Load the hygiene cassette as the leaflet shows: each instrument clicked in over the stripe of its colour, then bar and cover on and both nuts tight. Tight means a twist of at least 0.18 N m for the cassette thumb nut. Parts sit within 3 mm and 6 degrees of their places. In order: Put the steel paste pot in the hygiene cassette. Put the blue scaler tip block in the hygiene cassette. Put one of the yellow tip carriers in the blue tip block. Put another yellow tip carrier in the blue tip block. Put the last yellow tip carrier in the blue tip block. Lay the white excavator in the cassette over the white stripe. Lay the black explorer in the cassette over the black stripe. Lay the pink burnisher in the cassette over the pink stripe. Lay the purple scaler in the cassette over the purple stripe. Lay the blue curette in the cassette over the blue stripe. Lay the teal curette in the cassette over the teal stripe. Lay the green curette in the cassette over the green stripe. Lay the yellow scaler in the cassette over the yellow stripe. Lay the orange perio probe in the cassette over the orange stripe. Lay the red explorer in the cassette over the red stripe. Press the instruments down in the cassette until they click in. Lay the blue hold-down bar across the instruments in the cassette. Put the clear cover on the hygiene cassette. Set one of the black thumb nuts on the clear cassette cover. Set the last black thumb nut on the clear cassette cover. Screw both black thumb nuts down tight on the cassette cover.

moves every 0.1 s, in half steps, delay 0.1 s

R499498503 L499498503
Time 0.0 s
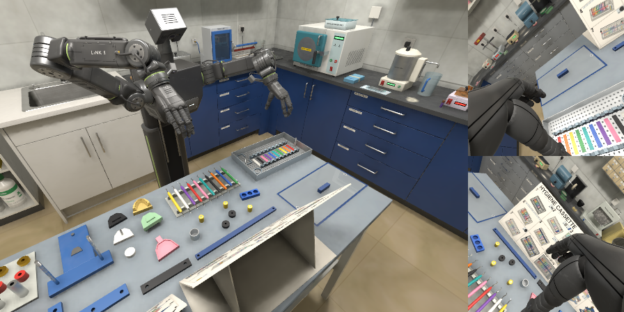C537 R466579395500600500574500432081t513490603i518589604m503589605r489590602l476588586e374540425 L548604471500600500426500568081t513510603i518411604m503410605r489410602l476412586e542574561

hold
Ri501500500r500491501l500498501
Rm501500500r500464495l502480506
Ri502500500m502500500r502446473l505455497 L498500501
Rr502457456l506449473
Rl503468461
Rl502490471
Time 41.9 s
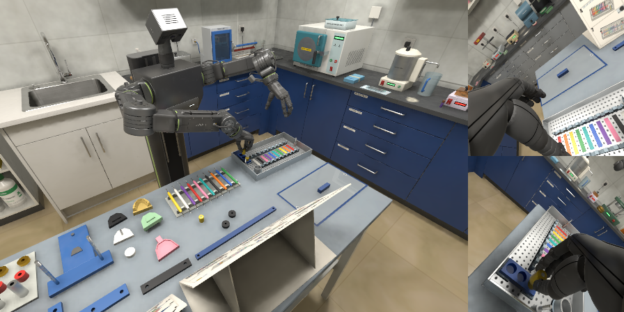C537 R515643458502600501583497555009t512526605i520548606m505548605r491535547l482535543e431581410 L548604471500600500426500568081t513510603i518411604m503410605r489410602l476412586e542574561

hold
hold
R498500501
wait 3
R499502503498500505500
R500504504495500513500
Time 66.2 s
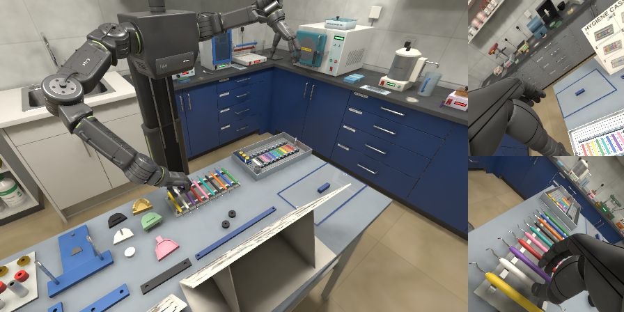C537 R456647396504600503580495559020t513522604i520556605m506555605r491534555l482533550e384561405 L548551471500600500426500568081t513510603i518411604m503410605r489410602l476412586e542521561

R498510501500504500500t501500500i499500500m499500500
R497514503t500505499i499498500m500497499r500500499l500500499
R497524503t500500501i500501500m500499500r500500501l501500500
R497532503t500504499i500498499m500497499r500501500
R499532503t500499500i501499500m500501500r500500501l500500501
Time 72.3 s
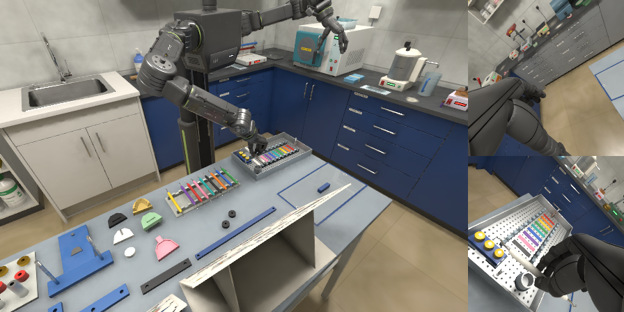C537 R525635438496600498579505561005t512531604i520548605m505549605r492535547l482535542e448550420 L603551504500600500420500559081t513510603i518411604m503410605r489410602l476412586e586521594

R519546564491508510500
R523556577491510510500
R524558579493508510500
R518548566496506506500e567516512
R510534548497504503500e549516511
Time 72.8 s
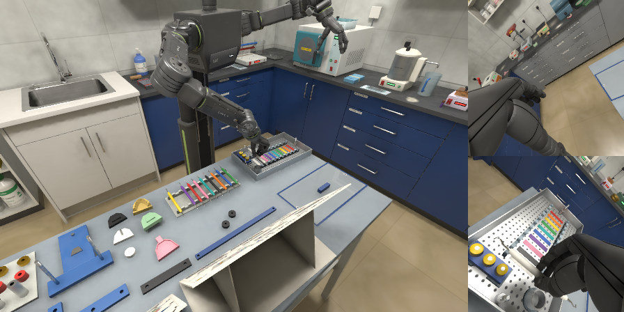C537 R529644449490599493582512556005t512531604i520548605m505549605r492535547l482535542e459552420 L602551504500600500420500559081t513510603i518411604m503410605r489410602l476412586e586521594

R504518529e527512508
hold
hold
R499500503
hold
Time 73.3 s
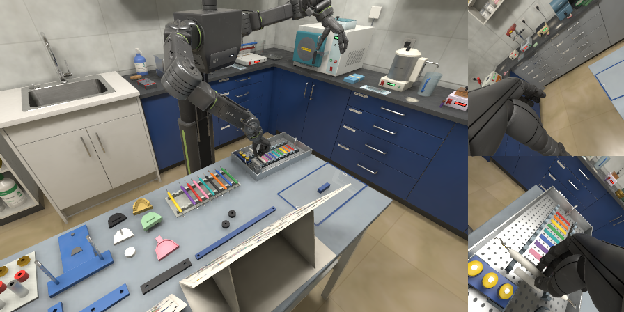C537 R530649455488599492582514555005t512531604i520548605m505549605r492535547l482535542e465554422 L602551504500600500420500559081t513510603i518411604m503410605r489410602l476412586e586521594

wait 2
R496504502
R496512500500498500500
R497522499
R498528501
R500530500
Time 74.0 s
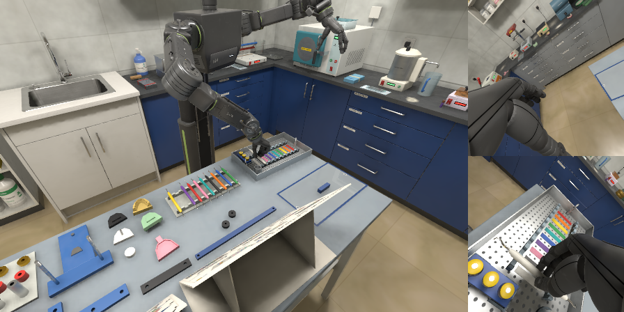C537 R530650455488599493582514555005t512531604i520548605m505549605r492535547l482535542e465555422 L602551504500600500420500559081t513510603i518411604m503410605r489410602l476412586e586521594

R501526502
R498522501
R496516502
hold
hold
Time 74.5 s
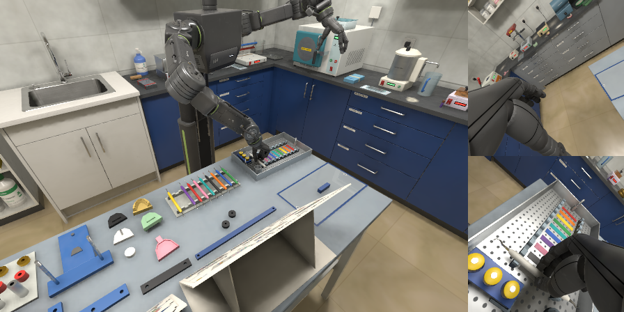C537 R530655454488599493582514556005t512530604i520548605m505548605r492535547l482535542e467558423 L602551504500600500420500559081t513510603i518411604m503410605r489410602l476412586e586521594

R498506501
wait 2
Rt501507498i499497499m500497499
R499504503t500501500i500501500m500500501
R499502503t500499500m500501500
R501500502t500499500i500502500m500502500
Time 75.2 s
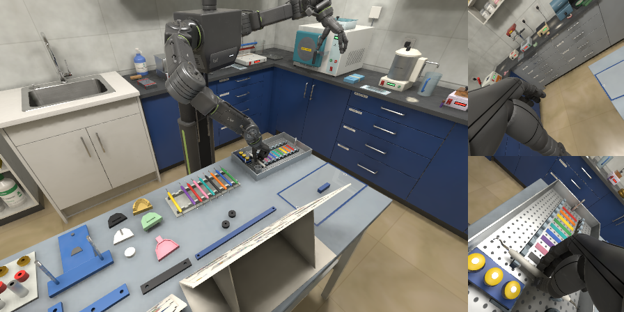C537 R530655455488599492582514556007t512529605i520548605m505548605r492535547l482535542e467558423 L602551505500600500420500559081t513510603i518411604m503410605r489410602l476412586e586521594

Rt500499499i500502500m500502499
R500494504m500502500
R498486505
R497476503
R492454497
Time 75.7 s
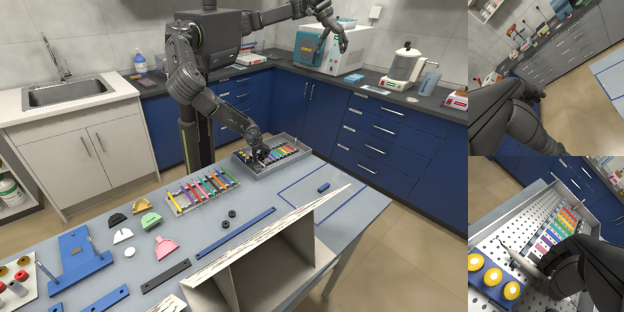C537 R531655455488599492582514556012t512527604i520551605m505551604r492535547l482535542e467558423 L602551504500600500420500559081t513510603i518411604m503410605r489410602l476412586e586521594

R483436490499498498500t500500501
R458430469503498497500i500501500m500501500r500500501l500499501
R431438448504498494500r500499505l500498504
R400458422508498492500m500501501r500499504l501497504e366476489
R380476407509498490500l501499505
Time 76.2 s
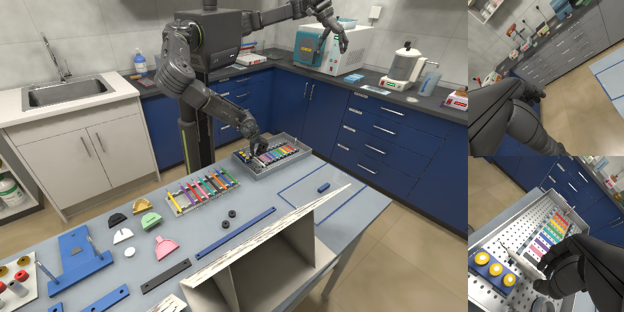C537 R526645451490599493582512556012t512527605i520551605m505551605r492535549l481534544e458552420 L603551504500600500420500559081t513510603i518411604m503410605r489410602l476412586e586521594

R369490396510498487500i500501501r500500502
R363498393510496487500
R359500390510496487500r500500502l500500502
R361500389508496488500
R375508400508498488500r500500502
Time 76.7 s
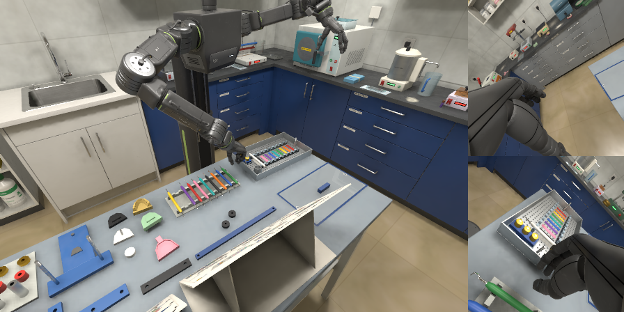C537 R502642432497600499581503558013t512527605i520553606m505552606r492534553l482533549e429551422 L602551504500600500420500559081t513510603i518411604m503410605r489410602l476412586e586521594

R395518417507498490500
R428526442
R459528466
R480522485499500498500
hold
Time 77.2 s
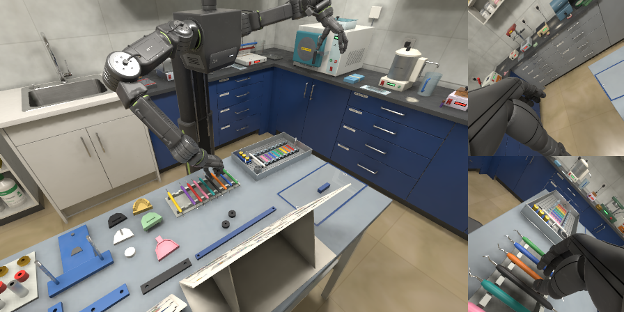C537 R484645416504600503580495559013t512527605i520553606m505552606r492534555l482533550e420551426 L602551504500600500420500559081t513510603i518411604m503410605r489410602l476412586e586521594

hold
R498500501
hold
hold
R501504502
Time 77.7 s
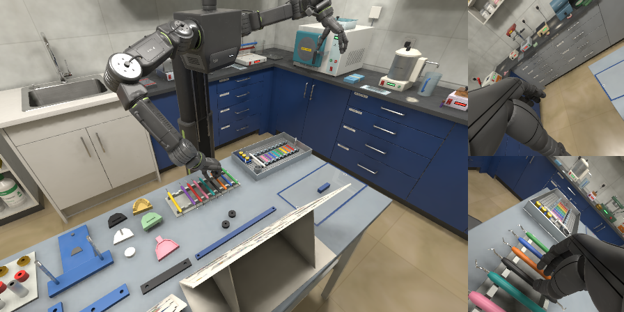C537 R483647415504600503580495559013t512527605i520553606m505552606r492534555l482533550e420552426 L602551504500600500420500559081t513510603i518411604m503410605r489410602l476412586e586521594

R501512502
R502526504e520516496
R501538502502502499500e526520495
R501538502
R501530502
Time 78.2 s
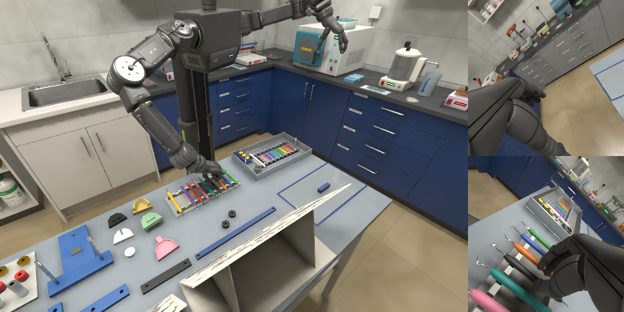C537 R483652416504600504581495559013t512527605i520553606m505552606r492534555l482533550e422554425 L602551504500600500420500559081t513510603i518411604m503410605r489410602l476412586e586521594

R501518502
R499508503
R497504503498500501500m500501500
hold
R499504503
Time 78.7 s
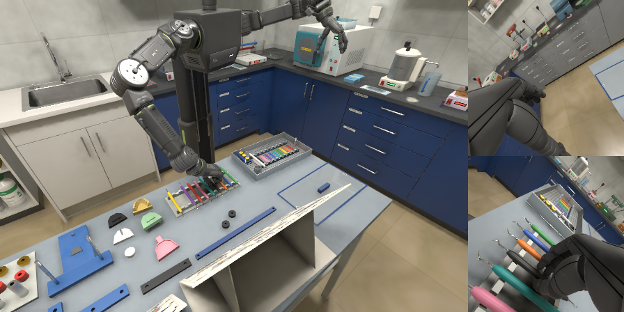C537 R483654416505600504581494558013t512527605i520553606m505551605r492534555l482533550e425556425 L602551504500600500420500559081t513510603i518411604m503410605r489410602l476412586e586521594

hold
Rt500504500i500496500m500499501
Rt500507500i500494500m500497501
Ri500493500m500496501
Rt500501499i500493499m500496500
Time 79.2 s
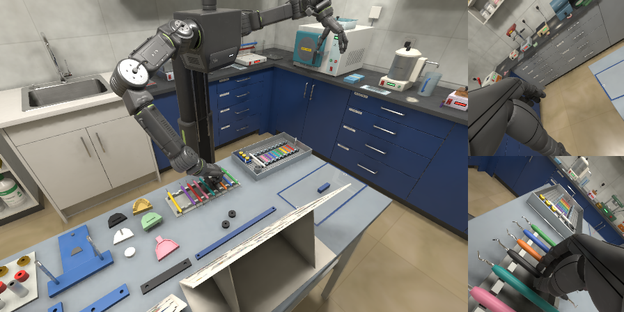C537 R483654415505600503581494558007t512529605i520549606m505549605r492534555l482533550e424556425 L602551504500600500420500559081t513510603i518411604m503410605r489410602l476412586e586521593

Rt501507497i499496498m500500499
Rt501514495i498496497m500499498r500500499l500500498
Rt502519494i498495498m500497498r500500498
Rl501500498
R499502503i499492497r500500498l501501498
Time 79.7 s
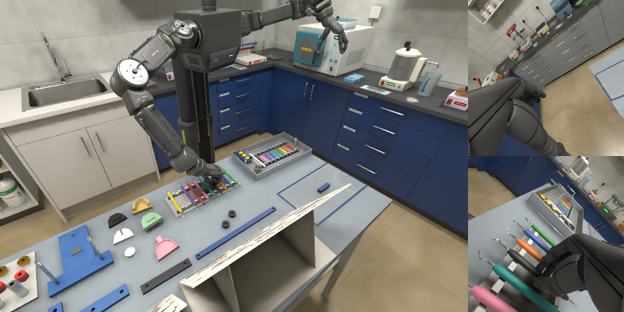C537 R483654415505600503581494558005t512531605i520549606m505548604r492534553l482533548e424556425 L602551504500600500420500559081t513510603i518411604m503410605r489410602l476412586e586521593

R499494503t502515495m500495498r500500498
R502484504
R504464505r500500498l500500498
R510444509
R527436527499500503500r500500498l500500498
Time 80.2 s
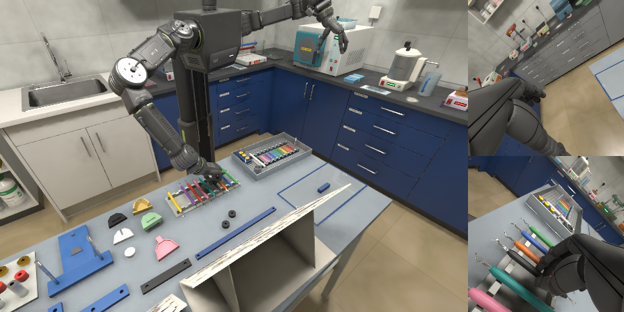C537 R484651415504600503581495558005t512531605i521548606m506549605r492534551l483534546e424555425 L602551504500600500420500559081t513510603i518411604m503410605r489410602l476412586e586521593

R550440548497500503500
R581456574494502507500r499500498l500501498
R605472589493502510500
R622484601493504510500
R629490609493504510500m499494497r500501499l500501499e603504472
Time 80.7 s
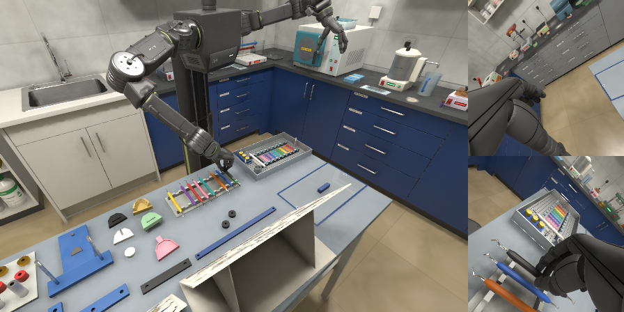C537 R496643426499600500581500558005t512531605i521548605m506549605r491534548l482534543e423551424 L602551504500600500420500559081t513510603i518411604m503410605r489410602l476412586e586521594

R632494610493504510500e632500472
R632494610491504510500e650494477
R629496607491502510500
R623500605491502510500r500501499
R605514589492504508500
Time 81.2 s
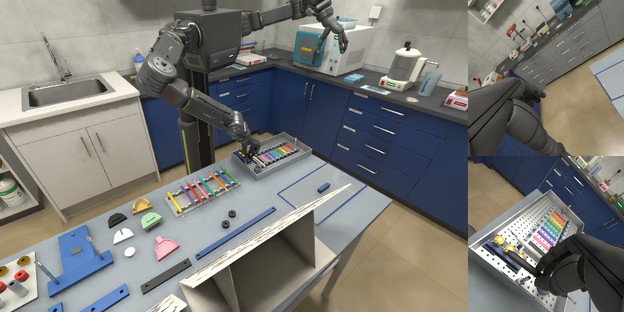C537 R522642446492600495582509556005t512531605i521548605m505549605r492535547l482535543e447551420 L602551504500600500420500559081t513510603i518411604m503410605r489410602l476412586e586521594

R583528573493504505500
R552536549
R527536527498502501500
R510526513
hold
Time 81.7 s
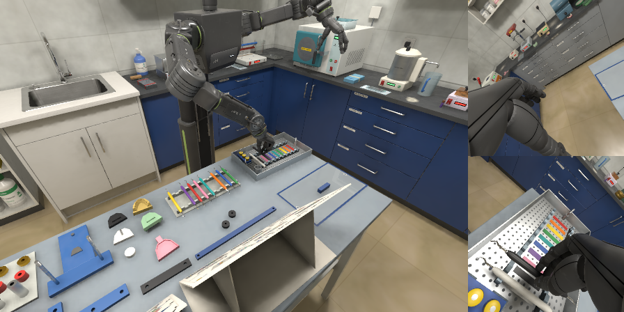C537 R535648458488599492582514555005t512531605i521548605m505549605r492536547l482535542e467556423 L603551504500600500420500559081t513510603i518411604m503410605r489410602l476412586e586521594

hold
hold
hold
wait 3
R496500500
hold
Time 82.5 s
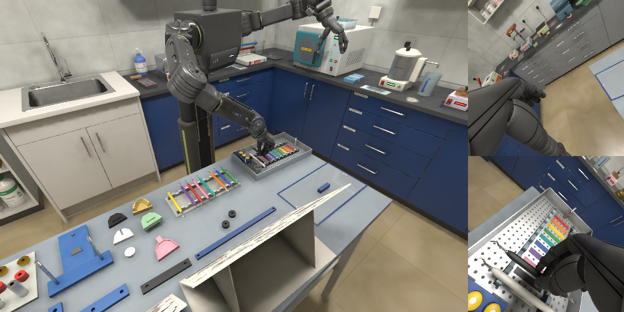C537 R535649458488599492583514555005t512531605i521548605m505549605r492536547l482535542e468557423 L602551504500600500420500559081t513510603i518411604m503410605r489410602l476412586e586521594

hold
Rt503515494
hold
hold
R501504502
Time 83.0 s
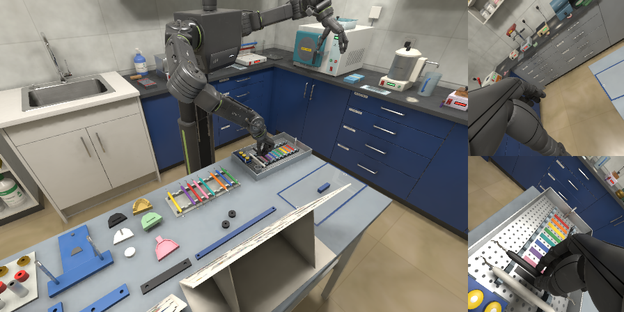C537 R535649458488599492583514555005t512531605i521548605m505549605r492536547l482535542e468557423 L602551504500600500420500559081t513510603i518411604m503410605r489410602l476412586e586521594

R501512502500502500500
R501520502
R501524502500504500500
R500526500
R498524501
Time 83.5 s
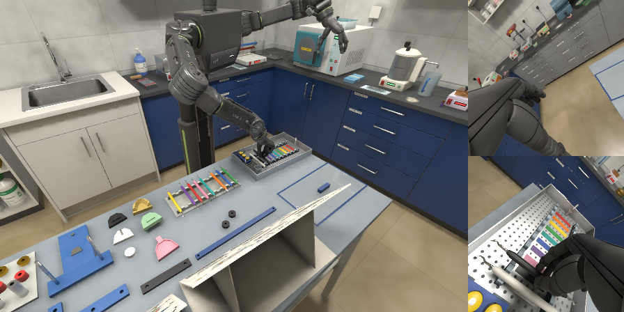C537 R536652458488599493583514554005t512531605i521548605m505549605r492536547l482535542e469559424 L603551504500600500420500559081t513510603i518411604m503410605r489410602l476412586e586521594

R498520501500500500500
R498516501
hold
hold
hold
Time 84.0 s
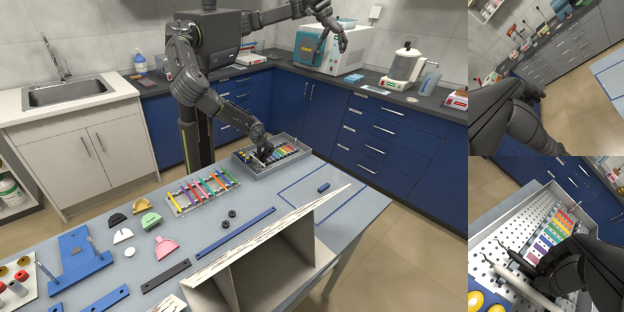C537 R536655458488599493583514553005t513530605i520548605m505548604r492536547l482535542e470561425 L602551505500600500420500559081t513510603i518411604m503410605r489410602l476412586e586521594

hold
Rt501508498i499497499m500498500
R497506503t500501500i500501500m500500501
R497504503t500499500m500501500
R497502503t500499500i500502500m500502500
R499496503t500499499i500503500m500503499
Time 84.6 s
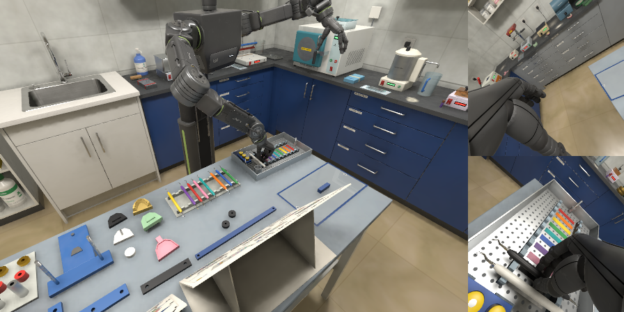C537 R536656458488599493583514553008t512528605i520548605m505549604r492536547l482535542e470562425 L603551504500600500420500559081t513510603i518411604m503410605r489410602l476412586e586521594

R499492503t500499500
R499486503m500500499
R499478503t500499500m500499500
R497458499e493470490
R490442491502500499500i500501500m500500501r500500501l500499502
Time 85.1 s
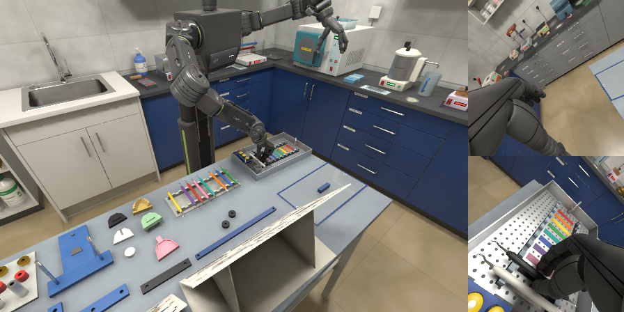C537 R536654458488599493583514553012t512526605i520551605m505550603r492536547l482535542e470561424 L602551504500600500420500559081t513510603i518411604m503410605r489410602l476412586e586521594

R469434474501500497500m500501501r500499503
R443440455503498497500m500502501r500498506l501498505
R412456434504496494500r500499504l500499503
R387472419506496493500
R375484407507496490500r500500502l500500501
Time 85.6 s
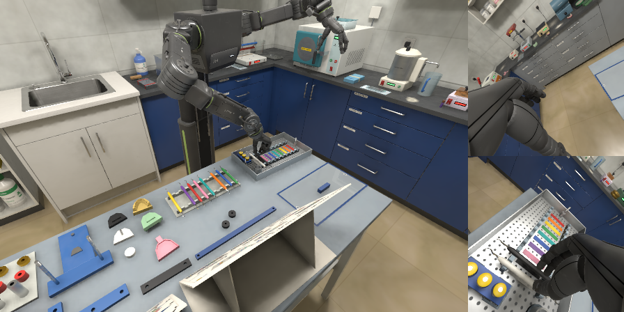C537 R529644452490599494583512554014t512526605i520552605m505552605r492534552l482533547e459553420 L603551504500600500420500559081t513510603i518411604m503410605r489410602l476412586e586521594

R368490401507496490500l500500501
R368496399507496490500l500500501
R366498400507496490500r500500502l500500501
R368500399505496491500l500500501
R368500399505496491500l501500501
